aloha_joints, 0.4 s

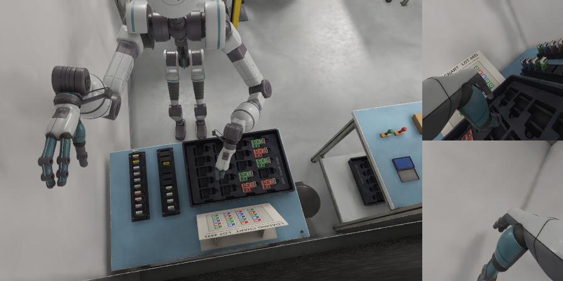R joints 107 13 -13 77 13 -71 10, 930 -234 904, 81 0 -59, 59 -1 81, 119, tips 21 -14 152, 30 130 154, 6 130 154. L joints 38 35 -22 114 28 -63 20, 726 191 132, 27 -11 -96, -92 25 -29, 26, tips 22 -26 153, 22 -90 155, 9 -54 92. Torso joints 509. Base. Camera 1155 101 1582, -40 3 -92, 5 100 2
[0.664, 0.612, -0.378, 1.994, 0.486, -1.093, 0.343, 0.22, 0.022, -0.026, 0.153, 0.022, -0.090, 0.155, 0.009, -0.054, 0.092, 1.861, 0.235, -0.223, 1.348, 0.226, -1.243, 0.176, 1.00, 0.021, -0.014, 0.152, 0.030, 0.130, 0.154, 0.006, 0.130, 0.154, 0.509, 0.000, 0.000, 0.000]

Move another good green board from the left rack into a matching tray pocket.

[0.773, 0.561, -0.563, 1.993, 0.372, -1.111, 0.179, 0.22, 0.022, -0.025, 0.153, 0.022, -0.091, 0.155, 0.009, -0.054, 0.092, 1.861, 0.235, -0.223, 1.348, 0.227, -1.243, 0.175, 1.00, 0.021, -0.014, 0.152, 0.030, 0.130, 0.154, 0.006, 0.130, 0.155, 0.509, 0.000, 0.000, 0.000]
